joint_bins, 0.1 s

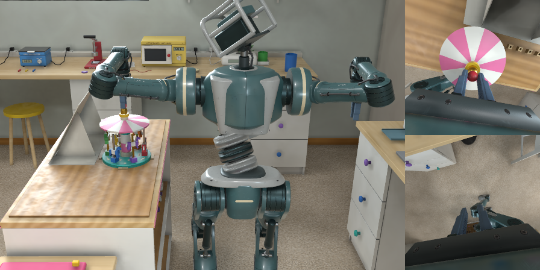R joints 75 143 -65 138 -70 92 -93, 123 -461 230, 0 0 -100, -100 -1 0, 24. L joints 69 125 -56 127 -70 96 -83, 197 475 251, 0 -1 -100, 100 1 0, 23. Torso joints 338. Base. Camera -1696 159 887, 93 -1 -38, 0 -100 0

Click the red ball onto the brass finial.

128 128 128 128 128 128 128 55 128 128 128 128 128 128 128 82 128 128 128 128
